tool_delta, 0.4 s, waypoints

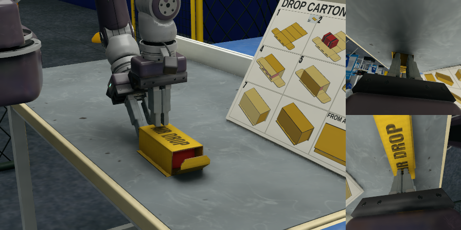R -37 347 1052, -3 100 7, -91 0 -43, 5. L -64 383 1098, 28 75 -60, 90 0 43, 20. Base. Camera 416, -1 31 95, 100 3 0

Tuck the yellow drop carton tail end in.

R542500495500504500509 L498501498500509500500 B500500500
